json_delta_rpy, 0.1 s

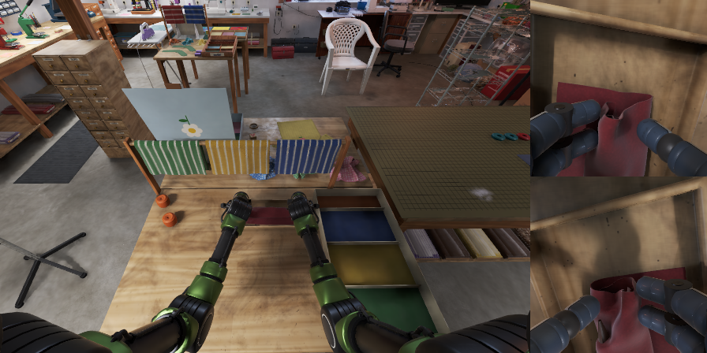R 643 -144 44, 25 -4 -97, -96 12 -25, 26, tips 0 -22 145, 12 21 146, -12 21 146. L 643 100 44, 25 2 -97, 97 7 25, 26, tips 0 22 145, 12 -21 147, -12 -21 146. Base. Head 0 48. Camera 113 0 881, 67 0 -74, 0 -100 0

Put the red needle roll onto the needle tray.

{"right": {"position": {"x": 1.5, "y": -1.3, "z": 5.2}, "rotation": {"roll": 0.2, "pitch": 1.7, "yaw": 0.0}}, "left": {"position": {"x": 1.3, "y": 1.0, "z": 4.9}, "rotation": {"roll": -0.3, "pitch": 1.9, "yaw": 0.0}}}
